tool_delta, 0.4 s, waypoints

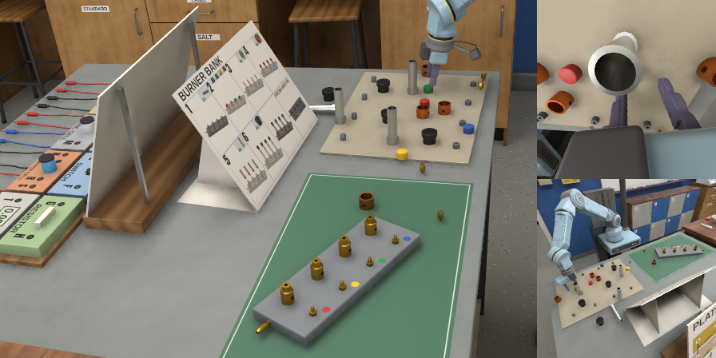R 336 816 1758, -16 99 1, 4 0 100, 40. Base. Camera 860, -6 52 85, 99 11 0

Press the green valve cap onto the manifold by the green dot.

R509497503500514500500 B500500500
